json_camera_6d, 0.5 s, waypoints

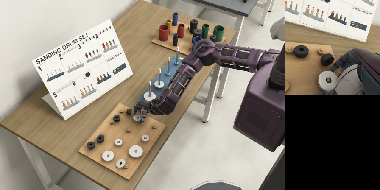R -20 97 1375, -35 72 61, -40 -70 59, 30, tips 13 9 105, 13 68 106, 5 36 62, -8 34 55, -18 33 50. Base. Camera 1107, 0 -67 -74
{"arm": {"position": [-0.020, 0.097, 1.375], "rotation": [-0.846, 0.038, -0.531, -0.403, -0.698, 0.592], "gripper": 0.030, "thumb": [0.013, 0.009, 0.105], "index": [0.013, 0.068, 0.106], "middle": [0.005, 0.036, 0.062], "ring": [-0.008, 0.034, 0.055], "little": [-0.018, 0.033, 0.050]}, "base": [0.000, 0.000, 0.000]}

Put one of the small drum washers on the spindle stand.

{"arm": {"position": [-0.020, 0.097, 1.375], "rotation": [-0.843, 0.040, -0.537, -0.409, -0.695, 0.591], "gripper": 0.024, "thumb": [0.013, 0.015, 0.104], "index": [0.013, 0.064, 0.105], "middle": [0.006, 0.037, 0.062], "ring": [-0.008, 0.034, 0.055], "little": [-0.017, 0.033, 0.050]}, "base": [0.000, 0.000, 0.001]}
